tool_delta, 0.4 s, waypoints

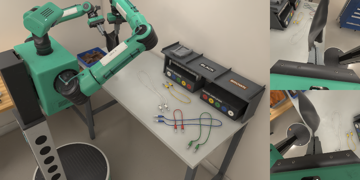R -113 643 1335, -8 99 13, 94 3 35, 2. L -222 729 1491, 50 62 -60, -77 0 -64, 2. Base. Camera 1891, 0 64 77, 100 0 0

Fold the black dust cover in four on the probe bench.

R499492516502499485498 L498512477498469501498 B499501500
